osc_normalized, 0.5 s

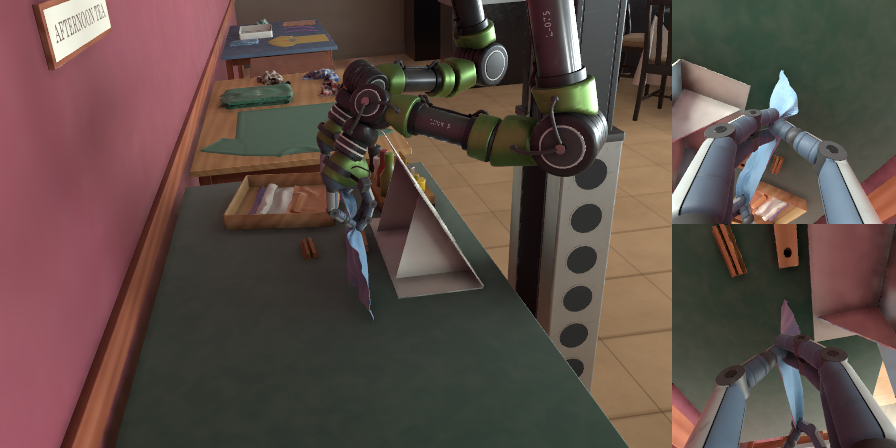R 331 -105 222, -4 7 -100, -100 8 4, 0, tips 0 -4 146, 12 0 145, -12 5 147. L 340 73 216, -4 -7 -100, 96 27 -6, 0, tips 0 -3 143, 12 -14 147, -12 -15 144. Base. Camera 454 1189 743, -7 -90 -42, -99 11 -7

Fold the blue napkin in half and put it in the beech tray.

[0.145, 0.009, -0.135, -0.004, -0.059, -0.014, 1.00, 0.000, 0.000, 0.000, 0.000, 0.000, 0.000, 0.000, 0.000, 0.000, 0.146, 0.006, -0.129, 0.004, -0.064, -0.001, 1.00, 0.000, 0.000, 0.000, 0.000, 0.000, 0.000, 0.000, 0.000, 0.000, 0.000, 0.000, 0.000]
